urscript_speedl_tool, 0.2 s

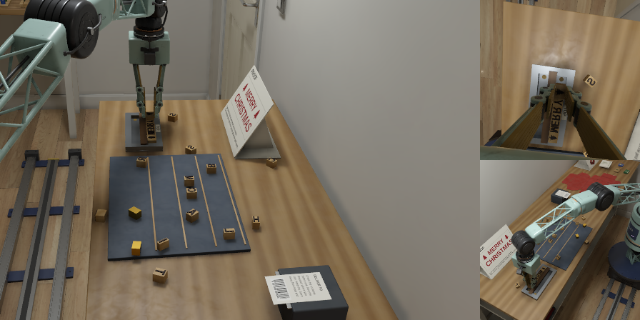R -229 761 1581, 0 100 0, 98 0 18, 24. Base. Camera 820, 4 51 86, 100 -7 0

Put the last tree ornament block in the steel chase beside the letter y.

speedl(in_tool([-0.008, 0.000, 0.019, 0.00, 0.00, 0.00]), a=5)
rq_move(234)
set_base([0.000, 0.000, 0.00])
